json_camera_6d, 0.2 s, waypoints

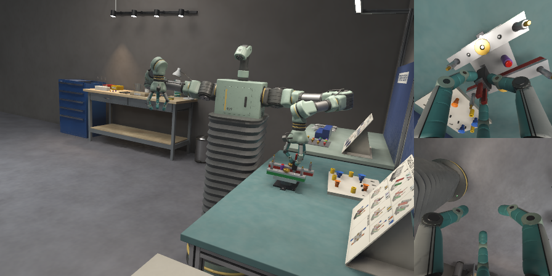R -285 -177 1751, -7 97 23, -94 -15 32, 63, tips 0 -39 147, 34 20 147, -34 20 147. L 411 110 1405, -4 98 18, -90 -12 43, 23, tips 0 16 144, 19 -9 145, -19 -9 145. Base. Camera 513, 7 -97 -23
{"right": {"position": [-0.285, -0.177, 1.751], "rotation": [-0.347, 0.188, -0.919, -0.935, -0.146, 0.323], "gripper": 0.063, "thumb": [0.000, -0.039, 0.147], "index": [0.034, 0.020, 0.147], "middle": [-0.034, 0.020, 0.147]}, "left": {"position": [0.411, 0.110, 1.405], "rotation": [-0.441, 0.144, -0.886, -0.896, -0.116, 0.428], "gripper": 0.023, "thumb": [0.000, 0.016, 0.144], "index": [0.019, -0.009, 0.145], "middle": [-0.019, -0.009, 0.145]}, "base": [0.000, 0.000, 0.000]}

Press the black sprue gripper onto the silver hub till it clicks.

{"right": {"position": [-0.285, -0.177, 1.751], "rotation": [-0.347, 0.188, -0.919, -0.935, -0.146, 0.323], "gripper": 0.062, "thumb": [0.000, -0.040, 0.147], "index": [0.035, 0.020, 0.147], "middle": [-0.034, 0.019, 0.147]}, "left": {"position": [0.412, 0.112, 1.404], "rotation": [-0.441, 0.142, -0.886, -0.896, -0.118, 0.428], "gripper": 0.008, "thumb": [0.000, 0.002, 0.137], "index": [-0.010, 0.001, 0.128], "middle": [0.009, 0.001, 0.128]}, "base": [-0.001, 0.000, 0.000]}
